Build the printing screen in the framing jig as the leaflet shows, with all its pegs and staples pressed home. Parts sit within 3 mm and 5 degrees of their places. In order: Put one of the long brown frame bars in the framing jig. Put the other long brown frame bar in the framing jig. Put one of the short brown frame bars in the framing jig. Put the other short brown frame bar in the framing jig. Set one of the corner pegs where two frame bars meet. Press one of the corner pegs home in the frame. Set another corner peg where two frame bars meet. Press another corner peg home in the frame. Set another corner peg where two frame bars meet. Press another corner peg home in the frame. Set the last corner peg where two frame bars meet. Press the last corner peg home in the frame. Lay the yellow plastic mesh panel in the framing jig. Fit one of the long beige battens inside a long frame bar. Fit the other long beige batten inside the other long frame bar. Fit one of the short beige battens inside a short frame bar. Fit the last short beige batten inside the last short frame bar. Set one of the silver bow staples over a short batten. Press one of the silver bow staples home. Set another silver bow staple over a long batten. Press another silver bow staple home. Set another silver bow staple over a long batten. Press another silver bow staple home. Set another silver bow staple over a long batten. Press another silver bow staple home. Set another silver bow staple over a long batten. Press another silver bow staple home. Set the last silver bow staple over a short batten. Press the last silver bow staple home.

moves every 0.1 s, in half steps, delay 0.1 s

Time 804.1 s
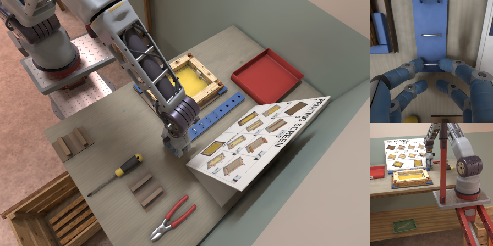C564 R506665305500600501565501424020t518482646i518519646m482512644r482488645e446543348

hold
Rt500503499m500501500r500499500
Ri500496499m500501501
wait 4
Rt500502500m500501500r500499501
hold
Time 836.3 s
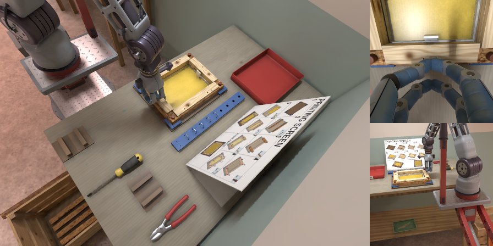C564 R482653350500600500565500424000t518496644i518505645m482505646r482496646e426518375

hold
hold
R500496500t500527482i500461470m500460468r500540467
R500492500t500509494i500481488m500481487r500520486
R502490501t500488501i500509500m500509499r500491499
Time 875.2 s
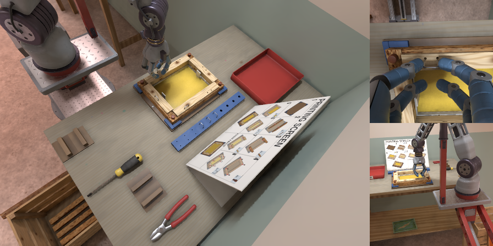C564 R485651381500600501576500564021t518481646i518518646m482515646r482486646e425516389

R499502502497500501500i500498500m500501500r500499500
R499504502t500501500
R500504504497500501500
hold
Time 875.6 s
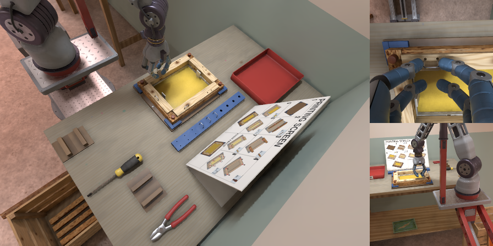C564 R485652381499600499576501564021t518481647i518518647m482516646r482485646e425516389

R499502502
hold
hold
Ri500499499
hold
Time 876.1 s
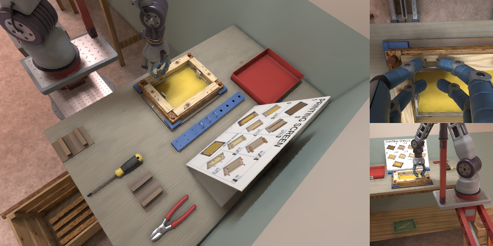C564 R485652381499600499576501564021t518481647i518518647m482516646r482485646e426516390

hold
R502502501
R502504501i500497499
Rt500502499m500499500r500501500
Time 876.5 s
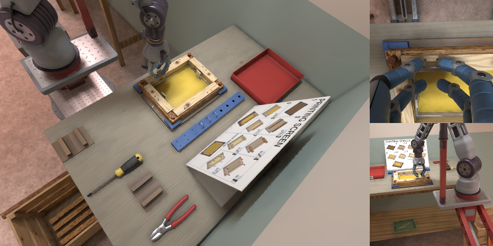C564 R485652382499600499576501564021t518481647i518519646m482516646r482485646e426517390

R500504500
R500506500
R500506500t500502500i500496500m500499500r500501500
R499504502i500496499
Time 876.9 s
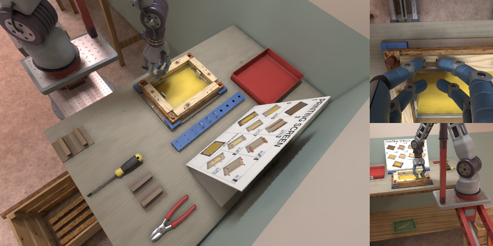C564 R485653382499600499576501564021t518482646i518518646m482515646r482486646e427517390

hold
R500502500i500497499
Ri500498500m500501500r500499500
Ri500499500
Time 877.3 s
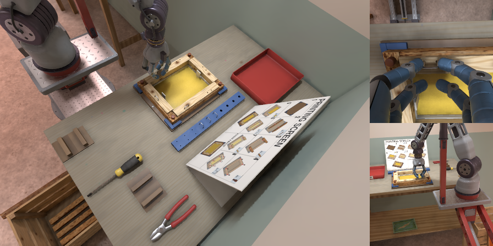C564 R485654382499600499576501564020t518481647i518517646m482514646r482486646e427517390

hold
Rt500501499
Rm500501500r500499500
Rt500501500i500499500
hold
Rt500500501i500501500
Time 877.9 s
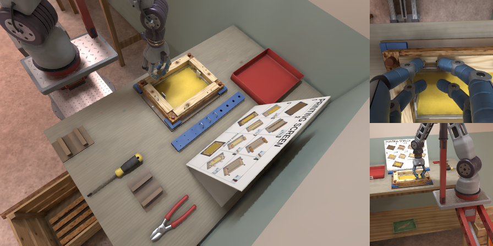C564 R485654382499600499576501564021t518481647i518518647m482516646r482485646e427517390

Rt500499500
Ri500501500m500501500r500499500
Rt500498500i500502500m500502500r500498500
Rt500497500i500504500m500505500r500495500
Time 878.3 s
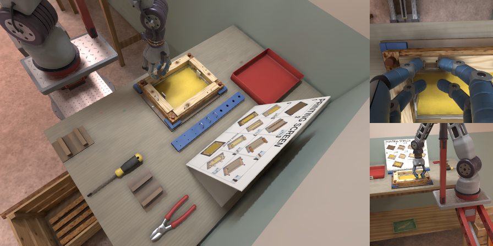C564 R485654382499600499576501564023t518480647i518520647m482517646r482484646e427517390

Rt500496500i500505500m500507501r500493501
Ri500503500
hold
Rr500498500
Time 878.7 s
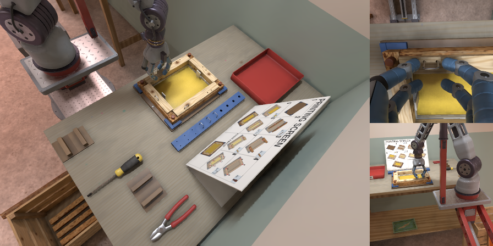C564 R485654382499600499576501564031t518476647i518524647m482523647r482477647e427517390

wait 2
R500494500
R500488500
R500486500
R503488499
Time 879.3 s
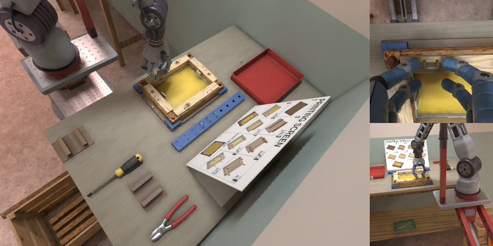C564 R485652382499600499576501564031t518476647i518524647m482523647r482476647e426516390

R501488498
R502488496
R502488496503500499500
R502490496
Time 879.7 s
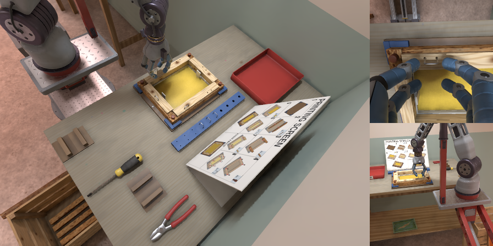C564 R486650381500600499576501564031t518476647i518524647m482523647r482476647e424516390

R501494498
hold
R500500500
hold
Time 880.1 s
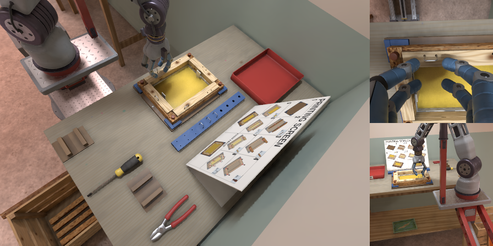C564 R486649381500600500576500564031t518476647i518524647m482523647r482476647e423515389

Rt500503500i500498500m500498500r500502500
Rt500506500i500495500m500494500r500505500
Rt500506500i500495500r500505500
Rt500506500i500495500m500494500r500505500
Rt500506500i500495500m500494500r500505500
Rt500506500i500495500m500494500r500505500
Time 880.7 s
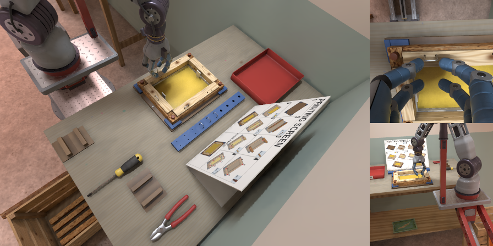C564 R486649381500600500576500564018t518484647i518518647m482517647r482482647e423515389

Rt500506500i500495500m500494500r500505500
Rt500506500i500495500m500494500r500505500
Rt500506500i500495500m500494500r500505500
Rt500505500i500494500m500494500r500505500
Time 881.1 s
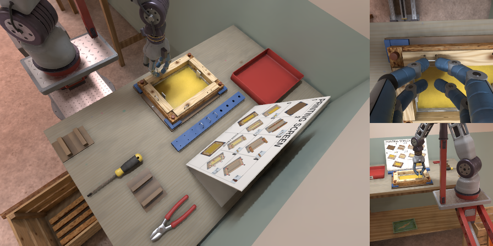C564 R486649381500600500576500564004t518492647i518512647m482510647r482488647e423515389

Ri500494500r500505500
Ri500494500r500506500
Rt500505498i500493497m500493497r500506498
Rt500512494i500484492m500483492r500515492
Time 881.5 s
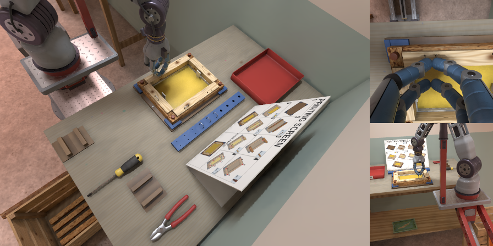C564 R486649381500600500576500564000t518494648i518508648m482506648r482493647e423515389

Rt500517491i500477487m500476487r500522488
Rt500526483i500464475m500464474r500535476
Rt500527481i500462472m500462471r500537473
Rt500527481i500461471m500462470r500538472
Rt500530478i500457465m500458464r500542466
Rt500531477i500456463m500457462r500543464
hold
hold
Rm500457463
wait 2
R501502498
R501504498
R500506500
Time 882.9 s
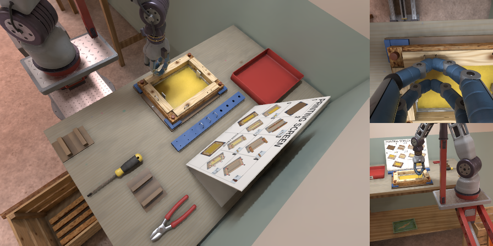C564 R486649381500600500576500564000t518498646i518506646m482503646r482494646e424516389

R500506500
R500504500
R500504500
R500506500
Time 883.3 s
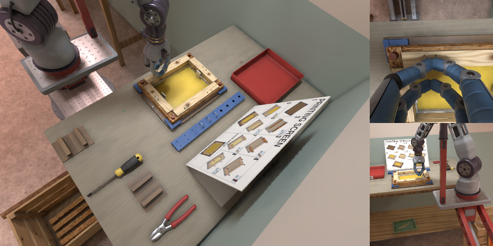C564 R486650381500600500576500564000t518498646i518506646m482503646r482494646e424516389

R500506500
R500506500
R498506499
R498508499
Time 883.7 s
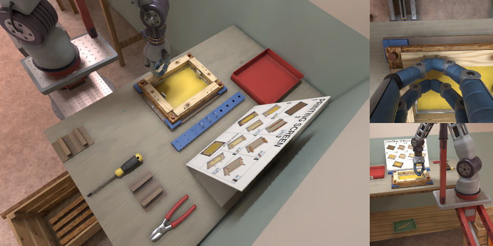C564 R486650381500600500577500564000t518498646i518506646m482503646r482494646e425516389

R498508499
R500508500
R499508502
R499508502
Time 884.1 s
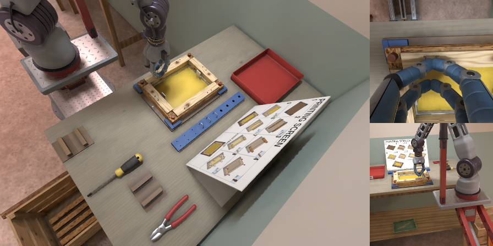C564 R486651381500600500577500564000t518497646i518506646m482503646r482494646e426516389

hold
R498506499
hold
hold
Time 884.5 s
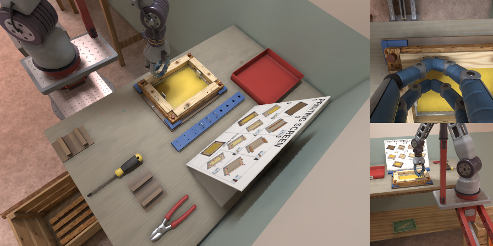C564 R486652381500600500576500564000t518498646i518506646m482503646r482494646e426516389

R500504500
hold
hold
R500506500
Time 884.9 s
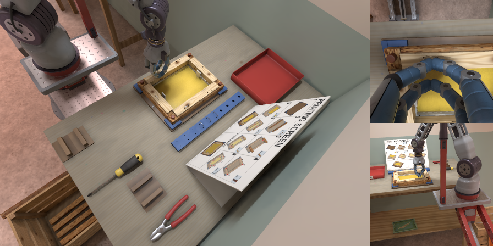C564 R486652381500600501577500564000t518497646i518506646m482503646r482494646e426517389

R500510500
R500512500
R500514500
R498516499
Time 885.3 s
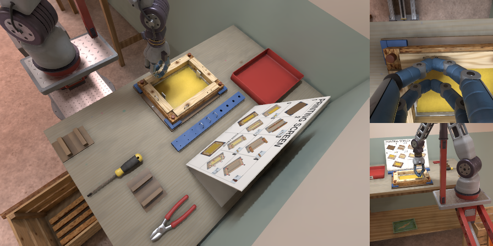C564 R486652381500600501576500564000t518498645i518506646m482503646r482494646e427517389

R498518499
R496518498
R498516499
R498516499
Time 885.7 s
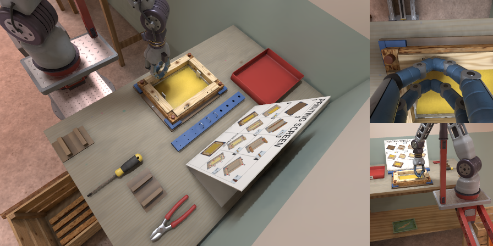C564 R486653381500600501577500564000t518498645i518507646m482503646r482494646e427517389

R498518499
R498520499
R499524502i500456464
R499524502
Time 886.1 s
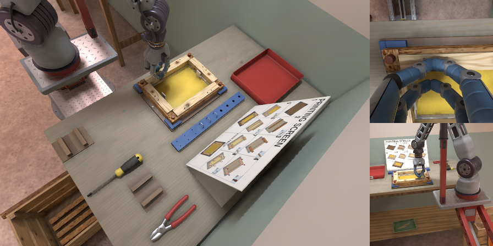C564 R486654381499600501576500564000t518498645i518506646m482503646r482494646e428517388

R497526501
hold
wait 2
R499516502
R499504502
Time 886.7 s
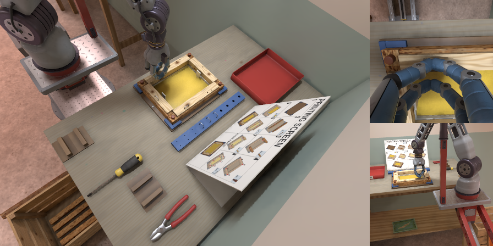C564 R486654381499600501576500565000t518497645i518506645m482503646r482494646e428517388

R499494502
R499484502
R500484500
hold
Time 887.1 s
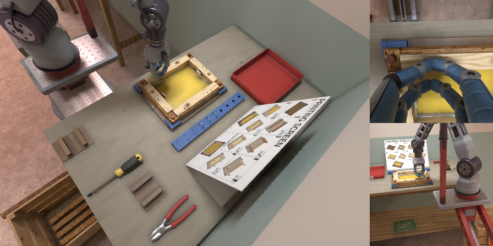C564 R486651381500600500576500564000t518497645i518506646m482503646r482494646e426516389

hold
hold
R507494490500508500500t500527481i500460469m500461468r500539469
R516488479500516500500t500509493i500480487m500482487r500519487
R521488468500522500500t500487500i500508499m500510499r500492499
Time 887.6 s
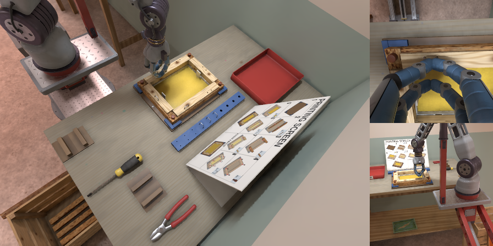C564 R487651380500600500579500562000t518497645i518506646m482503646r482494646e426516388

R524492463500528500500t500479501i500519501m500521501r500481501
R529498459500532500500t500482502r500482502
R532500456500534500500
R534502457500534500500
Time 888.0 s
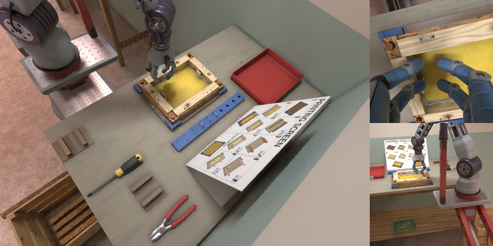C564 R492649372500600501590500544029t518477646i518522646m482521647r482478646e429519384

R536500458498534499500
R534500457498536499500
R531498458500536500500
R531500458500534500500
